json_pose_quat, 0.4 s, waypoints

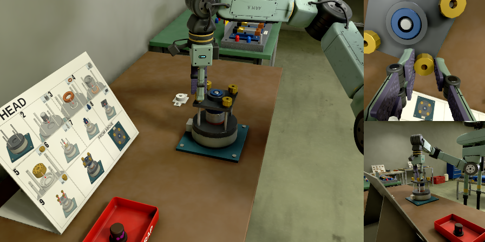R 684 -106 186, 0 0 -100, -38 92 0, 26. Base. Camera 451 714 643, 28 -79 -55, -95 -32 -1
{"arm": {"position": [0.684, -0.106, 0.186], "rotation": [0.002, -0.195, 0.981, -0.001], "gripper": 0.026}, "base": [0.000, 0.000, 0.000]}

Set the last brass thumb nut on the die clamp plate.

{"arm": {"position": [0.683, -0.105, 0.185], "rotation": [0.001, 0.238, 0.971, 0.001], "gripper": 0.018}, "base": [0.001, 0.000, 0.000]}
